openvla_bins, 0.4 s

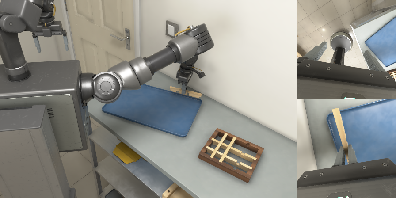R 187 -43 1432, 0 78 63, -39 58 -72, 11. L -432 -228 1239, -1 78 62, 99 -8 11, 110. Base. Camera 938, 1 -78 -62

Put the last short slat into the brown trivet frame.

153 156 79 128 85 95 0 128 128 128 128 128 128 255 128 128 128
